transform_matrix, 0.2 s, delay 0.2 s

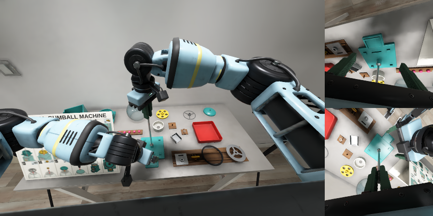R 415 26 273, 0 0 -100, -79 62 0, 7. L 339 53 98, 35 -19 -92, 45 89 -1, 106. Base. Camera 113 -7 577, 74 -6 -67, -8 -100 0
right matrix: -0.615 -0.788 -0.001 0.415 -0.788 0.615 -0.002 0.026 0.002 -0.001 -1.000 0.273; gripper: 0.007
left matrix: -0.820 0.453 0.351 0.339 0.412 0.892 -0.189 0.053 -0.398 -0.010 -0.917 0.098; gripper: 0.106
base: 0.000 0.000 0.000

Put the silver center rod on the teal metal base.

right matrix: -0.615 -0.788 -0.002 0.415 -0.788 0.615 -0.002 0.026 0.002 0.000 -1.000 0.271; gripper: 0.000
left matrix: -0.922 0.263 0.284 0.334 0.246 0.965 -0.094 0.042 -0.298 -0.016 -0.954 0.080; gripper: 0.097
